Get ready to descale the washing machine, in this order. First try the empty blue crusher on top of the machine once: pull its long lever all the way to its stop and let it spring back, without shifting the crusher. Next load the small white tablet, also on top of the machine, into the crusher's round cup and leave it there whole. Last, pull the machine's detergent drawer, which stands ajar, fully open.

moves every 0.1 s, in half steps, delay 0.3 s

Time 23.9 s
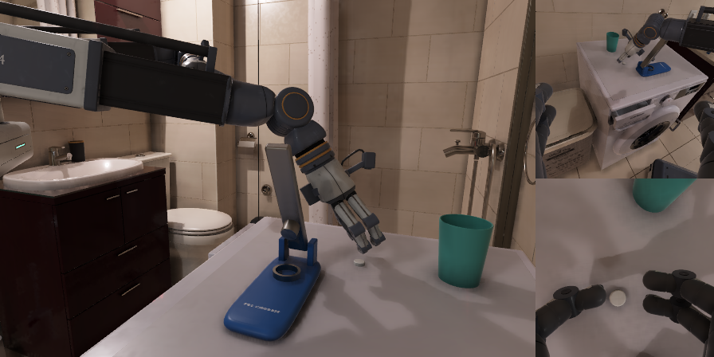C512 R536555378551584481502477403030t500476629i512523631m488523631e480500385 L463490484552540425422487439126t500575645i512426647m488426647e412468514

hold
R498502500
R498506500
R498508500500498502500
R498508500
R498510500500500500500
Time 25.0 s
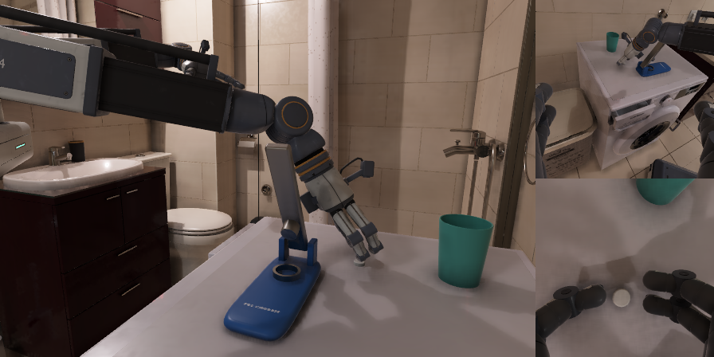C512 R536559378551584482503477403030t500476629i512523631m488523631e481503385 L463490484552540425422487439126t500575645i512426647m488426647e412468514

R498508500
R498508500
R498508500
R498498500
R498496498
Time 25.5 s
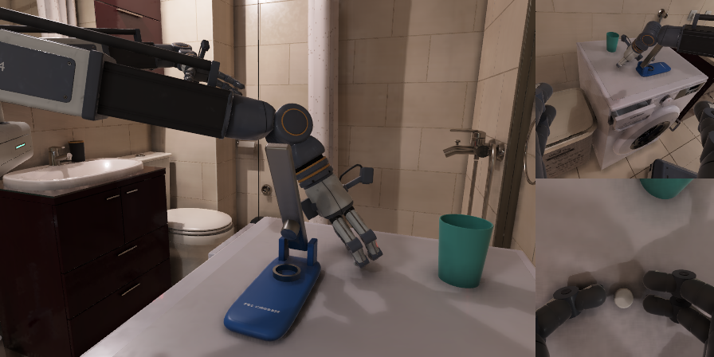C512 R536561378551584481503477403030t500476629i512523631m488523631e481505385 L463490484552540425422487439126t500575645i512426647m488426647e412468514

hold
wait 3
R498498500t500503500i500498500m500498500
R496500499t500507500i500495500m500495500
R498504500t500506500
R498504500i500495500m500495500
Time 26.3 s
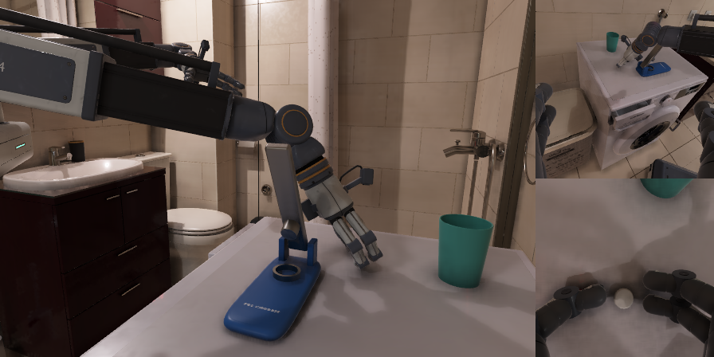C512 R536561378551584482503477403029t500477629i512523631m488523631e481505385 L463490484552540425422487439126t500575645i512426647m488426647e412468514

Rt500502500i500495500m500495500
R498504498i500495500m500495500
Rt500502500i500495500m500495500
Rt500503501i500495500m500495500
Rt500503501i500495500m500495500
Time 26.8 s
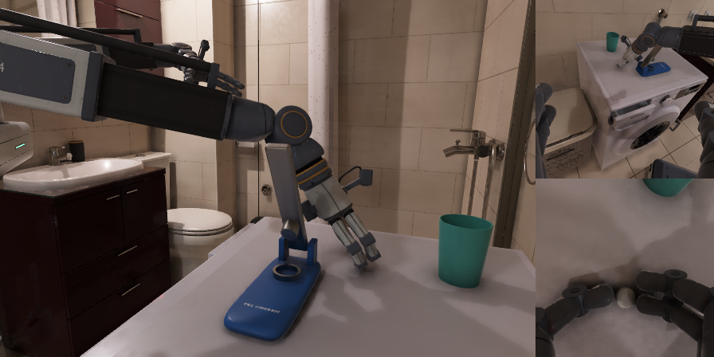C512 R536562379551584482503478403015t500483629i512515631m488515631e481505385 L463490484552539425422487439126t500575645i512426647m488426647e412468514

Rt500499500i500495500m500500501
Ri500495500
Ri500495500
R498498500t500502500i500500499m500499500
R498492500t500504499i500500498m500498499
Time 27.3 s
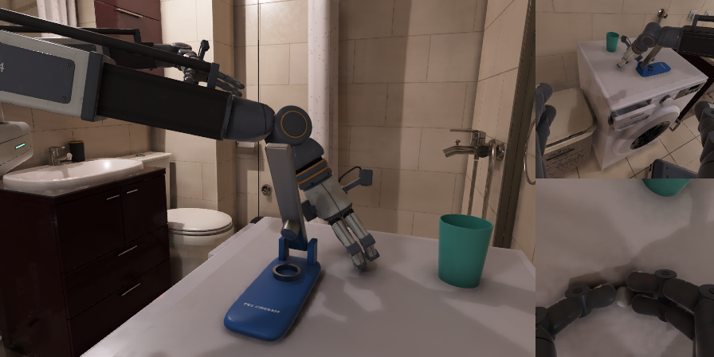C512 R536562378551584482503477403009t500484629i512508631m488513631e481505385 L463490484552539425422487439126t500575645i512426647m488426647e412468514

R498480500t500505499i500500499m500497499
R498470498t500503499
R498466498
R500468498t500502499
R500474500
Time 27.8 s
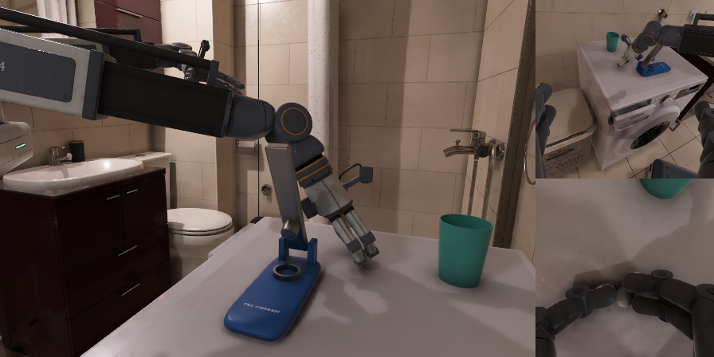C512 R536559378551584482503477403008t500485630i512506629m488513631e480503385 L463490484552540425422487439126t500575645i512426647m488426647e412468514

R500480500
R498488500
hold
hold
hold
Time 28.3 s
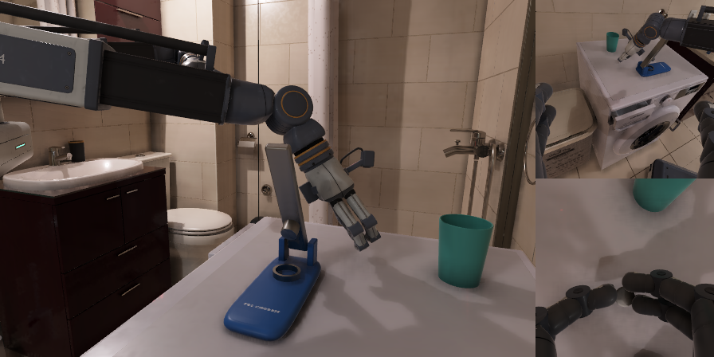C512 R536554378551584482503477403007t500485630i512506630m488513631e480499385 L463490484552540425422487439126t500575645i512426647m488426647e412468514

R501494494502496502500
R506492489503492505500
R513486478505486507500
R516484471508480510500
R516480461512474511500
R516480454514470511500
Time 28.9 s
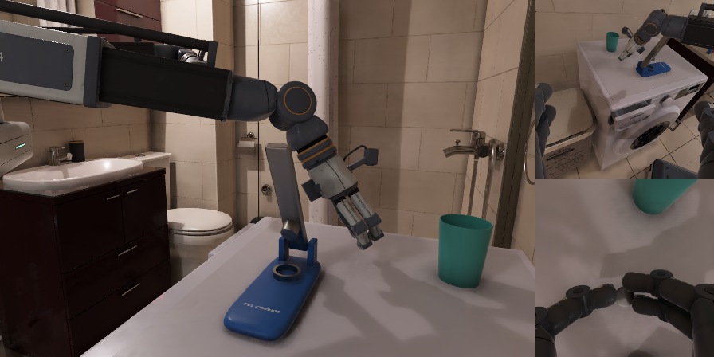C512 R537553376549586485508479403007t500485630i512506630m488513631e483497381 L463490484552540425422487439126t500575645i512426647m488426647e412468514

R507482448515466507500
R499484447516466503500
R487486446517466497500t500502499
R477490446518466493500i500499500m500498500
R501500513496508501500t500505501i500498501m500496501
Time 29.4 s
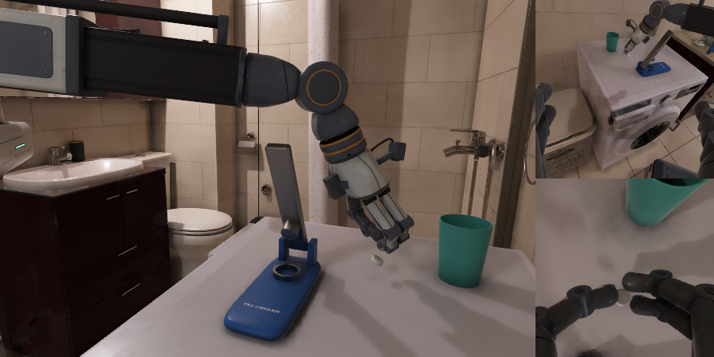C512 R540549366543590507534491406004t500487629i512506630m488510630e488492362 L463490484552540425422487439126t500575645i512426647m488426647e412468514

hold
Rt500504501m500496501
Rt500504500m500497500 L498498500
Rt500501499i500498499m500499499
hold
